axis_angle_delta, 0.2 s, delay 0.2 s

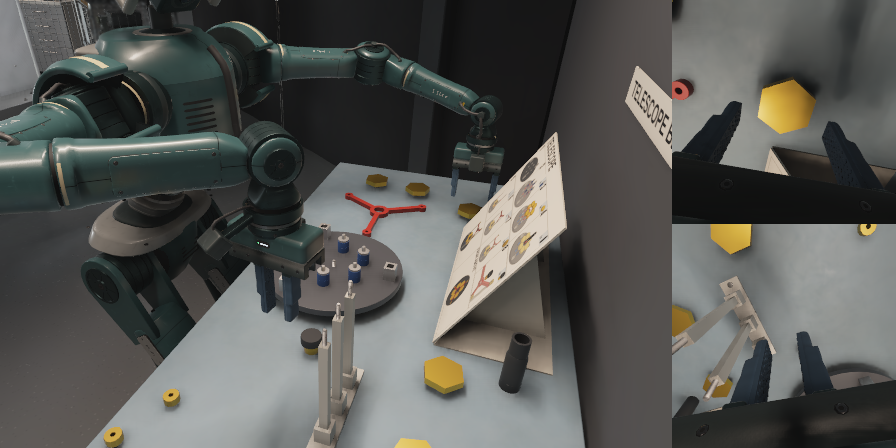R 397 -321 982, 1 -2 -100, -99 17 -1, 26. L 595 361 864, 0 0 -100, 100 -2 0, 78. Base. Camera 622 -753 1382, -28 82 -50, 94 33 1

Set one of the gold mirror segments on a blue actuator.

right position: 0.0 0.0 0.0
left position: 0.2 -0.1 -3.3; rotation: 0.00 0.00 1.00 0.5
base: 0.0 0.0 0.0
